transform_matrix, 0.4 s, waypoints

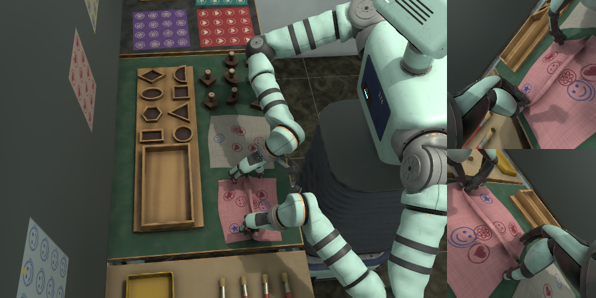R 426 65 25, 0 0 -100, 99 12 0, 64, tips 12 1 105, 18 78 105, 4 78 105. L 428 226 27, 0 0 -100, -99 12 0, 0, tips 10 -40 101, 17 -45 105, 3 -49 103. Base. Camera 581 623 1095, -7 -53 -85, -100 9 3
right matrix: -0.121 0.993 0.002 0.426 0.993 0.121 -0.002 0.065 -0.003 0.001 -1.000 0.025; gripper: 0.064; thumb: 0.012 0.001 0.105; index: 0.018 0.078 0.105; middle: 0.004 0.078 0.105
left matrix: -0.125 -0.992 0.001 0.428 -0.992 0.125 0.003 0.226 -0.003 0.000 -1.000 0.027; gripper: 0.000; thumb: 0.010 -0.040 0.101; index: 0.017 -0.045 0.105; middle: 0.003 -0.049 0.103
base: 0.000 0.000 0.000

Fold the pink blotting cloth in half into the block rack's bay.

right matrix: -0.121 0.993 0.001 0.425 0.993 0.121 -0.002 0.065 -0.002 0.001 -1.000 0.024; gripper: 0.066; thumb: 0.012 0.000 0.104; index: 0.017 0.079 0.105; middle: 0.004 0.079 0.105
left matrix: -0.125 -0.992 0.000 0.428 -0.992 0.125 0.002 0.226 -0.002 0.000 -1.000 0.027; thumb: 0.016 -0.063 0.088; index: 0.016 -0.025 0.095; middle: 0.004 -0.042 0.100
